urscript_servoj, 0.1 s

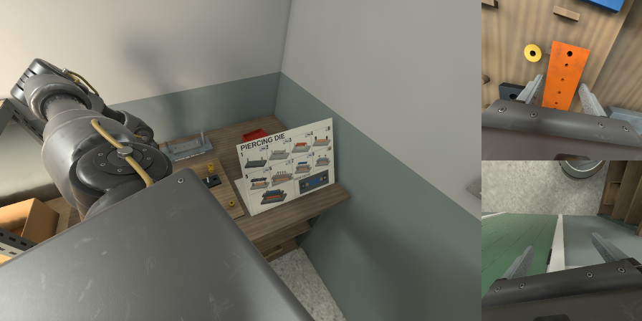R joints 120 43 -113 103 -84 21 147, 512 -342 358, 0 0 -100, 0 100 0, 110. L joints 70 101 -128 98 -35 -4 71, 127 669 29, -5 2 -100, 23 97 1, 70. Torso joints 859. Base. Head 52 48. Camera 99 62 723, 42 53 -74, 78 -62 0
servoj([2.0954, 0.7574, -1.9684, 1.8036, -1.4625, 0.3586, 2.5609]) # right
rq_move(0) # right
servoj([1.2173, 1.7584, -2.2329, 1.7077, -0.6077, -0.0736, 1.2402]) # left
rq_move(93) # left
set_torso([0.859])
set_base([0.000, 0.000, 0.0000])
set_head([0.9007, 0.8341])

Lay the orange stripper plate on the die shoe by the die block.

servoj([2.0952, 0.7564, -1.9684, 1.8029, -1.4625, 0.3587, 2.5611]) # right
servoj([1.2176, 1.7597, -2.2297, 1.7076, -0.6114, -0.0724, 1.2392]) # left
rq_move(153) # left
set_base([0.000, 0.000, -0.0003])
